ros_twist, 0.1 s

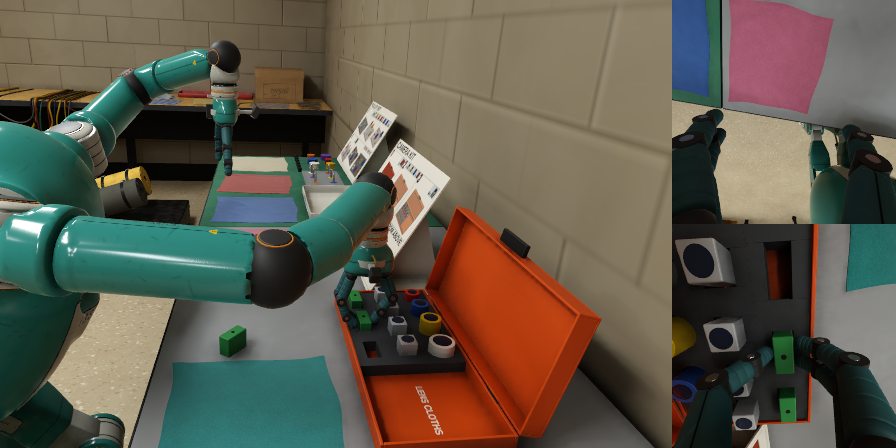R 610 -110 43, -1 0 -100, -99 14 1, 23, tips 0 -21 145, 12 19 147, -12 19 147. L 401 328 231, -1 0 -100, 0 -100 0, 126, tips 0 75 145, 12 -74 147, -12 -74 147. Base. Camera 314 -893 518, 27 90 -34, 96 -27 5

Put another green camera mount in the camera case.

right_twist: {linear: {x: 0.000, y: 0.000, z: 0.000}, angular: {x: 0.00, y: 0.00, z: 0.00}}
right_gripper: {position: 0.028}
right_thumb: {thumb_x: 0.000, thumb_y: 0.000, thumb_z: 0.000}
right_index: {index_x: 0.000, index_y: 0.000, index_z: 0.000}
right_middle: {middle_x: 0.000, middle_y: 0.000, middle_z: 0.000}
left_twist: {linear: {x: 0.000, y: 0.000, z: 0.000}, angular: {x: 0.00, y: 0.00, z: 0.00}}
left_gripper: {position: 0.126}
left_thumb: {thumb_x: 0.000, thumb_y: 0.000, thumb_z: 0.000}
left_index: {index_x: 0.000, index_y: 0.000, index_z: 0.000}
left_middle: {middle_x: 0.000, middle_y: 0.000, middle_z: 0.000}
cmd_vel: {linear: {x: 0.000, y: 0.000}, angular: {z: 0.00}}
